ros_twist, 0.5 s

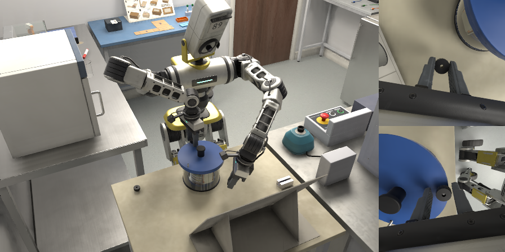R 300 -130 145, 0 1 -100, -98 -18 0, 36. L 517 -54 78, -15 -30 -94, -89 46 0, 25. Base. Camera 1375 -502 1061, -76 26 -59, 34 94 -3

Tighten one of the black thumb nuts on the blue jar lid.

right_twist: {linear: {x: 0.001, y: 0.000, z: 0.000}, angular: {x: 0.00, y: 0.00, z: 1.76}}
right_gripper: {position: 0.036}
left_twist: {linear: {x: 0.000, y: 0.000, z: 0.000}, angular: {x: 0.00, y: 0.00, z: 0.00}}
left_gripper: {position: 0.020}
cmd_vel: {linear: {x: 0.000, y: 0.000}, angular: {z: 0.000}}
